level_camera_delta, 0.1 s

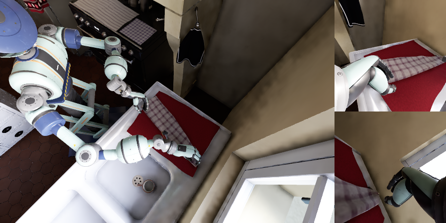R 170 846 117, 47 79 -41, 86 -50 2, 20, tips 15 29 124, 21 65 125, 4 64 125, -13 65 122. L -111 851 394, 20 76 -62, -80 -24 -55, 20, tips 15 -29 125, 21 -64 126, 4 -64 125, -13 -65 122. Camera 1842, 4 91 41, 100 -4 0

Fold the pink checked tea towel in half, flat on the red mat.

R500500500500500500501t500501501i500500500m500500500r500499500 L495512465507506497501t500501500r500500499
